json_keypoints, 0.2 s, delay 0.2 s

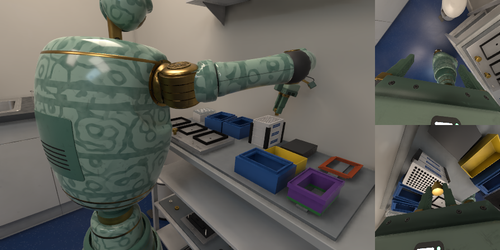R 550 -415 182, -12 21 -97, -87 -50 -1, 26. L 380 345 218, 0 0 -100, 29 -96 0, 110. Base. Camera -361 -533 400, 80 50 -33, 53 -85 1
{"right": {"points": [563.9, -440.8, 298.4, 570.1, -403.7, 182.1, 529.9, -426.7, 181.8]}, "left": {"points": [379.8, 344.5, 338.4, 398.9, 282.8, 218.3, 361.5, 407.3, 218.6]}, "base": [0.0, 0.0, 0.000]}

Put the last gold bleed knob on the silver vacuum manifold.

{"right": {"points": [545.3, -383.3, 297.1, 521.4, -358.9, 180.9, 511.7, -390.8, 181.0]}, "left": {"points": [379.6, 344.9, 338.4, 398.9, 283.0, 218.3, 361.5, 407.5, 218.5]}, "base": [-0.1, 0.0, 0.000]}
